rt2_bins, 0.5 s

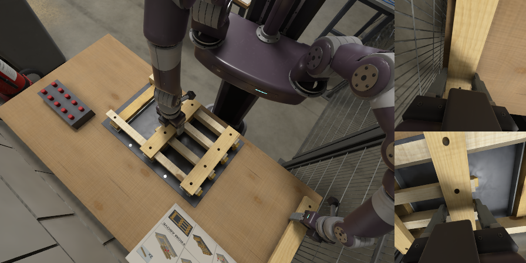R 362 -167 104, 0 0 -100, -20 -98 0, 69. L 446 439 36, 0 0 -100, -21 -98 0, 57. Base. Camera 582 7 768, -34 -11 -93, -47 88 7

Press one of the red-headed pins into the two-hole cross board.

0 123 80 160 128 128 89 67 127 127 181 128 128 128 127 128 128 128
